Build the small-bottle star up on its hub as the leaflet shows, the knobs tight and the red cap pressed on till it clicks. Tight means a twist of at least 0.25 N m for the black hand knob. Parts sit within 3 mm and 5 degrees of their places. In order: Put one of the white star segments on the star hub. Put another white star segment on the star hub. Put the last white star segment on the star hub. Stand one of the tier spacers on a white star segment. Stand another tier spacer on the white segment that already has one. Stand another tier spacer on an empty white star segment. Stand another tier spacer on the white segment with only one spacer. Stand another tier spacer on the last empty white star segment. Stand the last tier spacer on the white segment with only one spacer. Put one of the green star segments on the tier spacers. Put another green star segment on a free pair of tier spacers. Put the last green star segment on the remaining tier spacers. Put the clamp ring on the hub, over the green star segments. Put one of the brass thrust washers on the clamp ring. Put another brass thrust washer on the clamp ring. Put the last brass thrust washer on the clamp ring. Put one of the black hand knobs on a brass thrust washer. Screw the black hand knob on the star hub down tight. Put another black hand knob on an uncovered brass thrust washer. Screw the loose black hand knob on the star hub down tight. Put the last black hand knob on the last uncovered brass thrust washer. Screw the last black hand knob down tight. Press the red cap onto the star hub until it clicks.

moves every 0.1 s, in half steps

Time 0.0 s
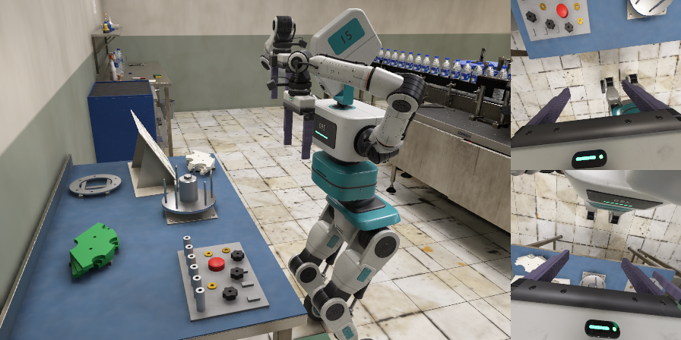C522 R525576615500600499531499405128e519545681 L534598538500600499469501595128e602548511

hold
R500496500 L500496500
R500484500e500484500 L500484500e500484500
R500468500e500466500 L500468500e500466500
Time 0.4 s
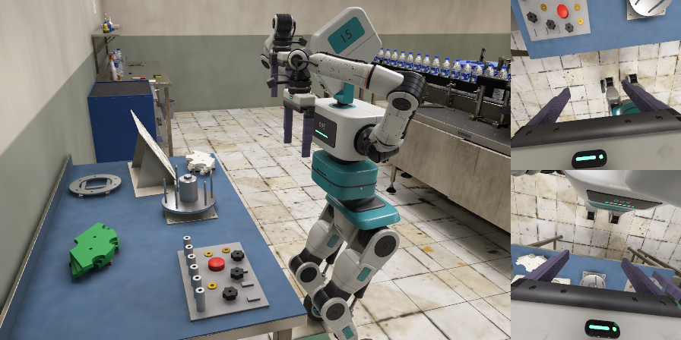C522 R525575615500600500531500405128e520543681 L534597538500600499469501595128e602547511

R500454500e500456500 L500454500e500456500
R500446500e502454496 L500446500e500454504
R500452500e502456498 L500452500e500456502
R500458500e500458500 L500458500e500458500
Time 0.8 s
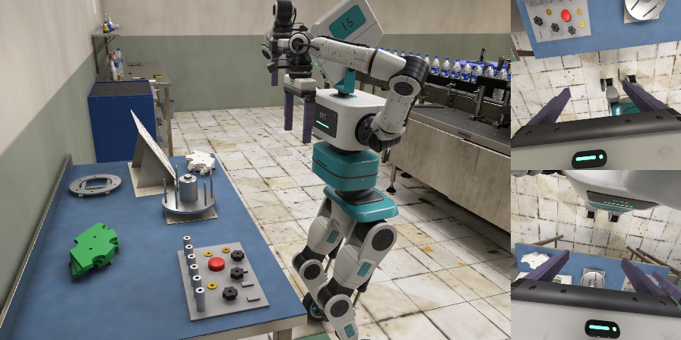C522 R525564615500600499531499405128e520534681 L534586538500600499469501595128e602537511

R500460500e500458500 L500460500e500458500
R500458500e500458500 L500458500e500458500
R500460500e500458500 L500458500e500458500
R500464500e498460502 L500464500e500460498
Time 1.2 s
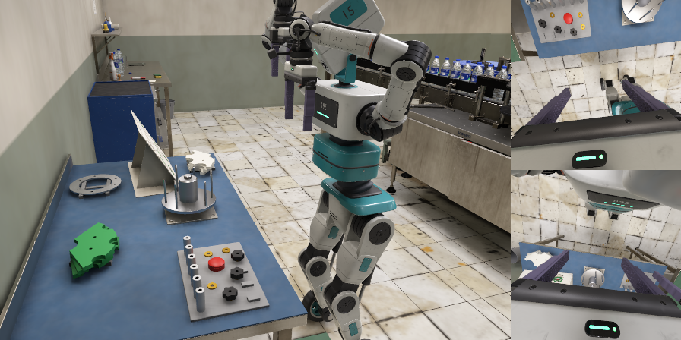C522 R525555615500600499531499405128e520524681 L534577538500600499469501595128e602527511

R500476500e495466506 L500476500e500466496
R500490500 L500490500
hold
hold
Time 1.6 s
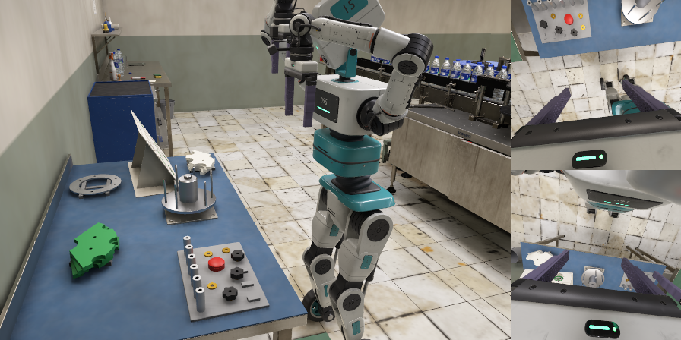C522 R525552615500600499531499405128e519520681 L534574538500600499469501595128e602523511

hold
hold
B501500501
B508500510
B521500525
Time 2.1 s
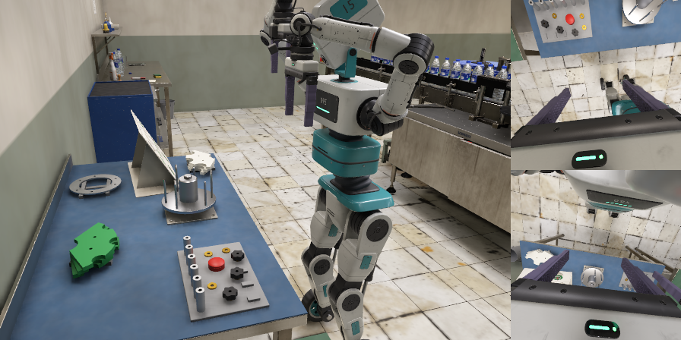C522 R524552613500600499533499406128e518520680 L534573537500600499467501594128e602523510

B536501542
R493502493 L494504495 B547502555
B554503563
L502500496 B557504567
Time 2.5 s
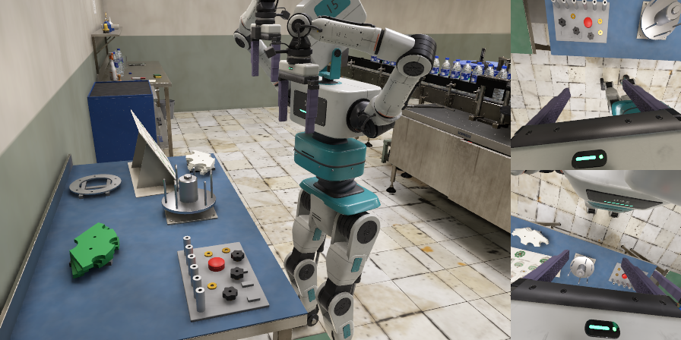C522 R507552592500600499549499413128e493520659 L531574518500600499451501587128e603523505

B556504566
B551503560
B542502551
B531501537
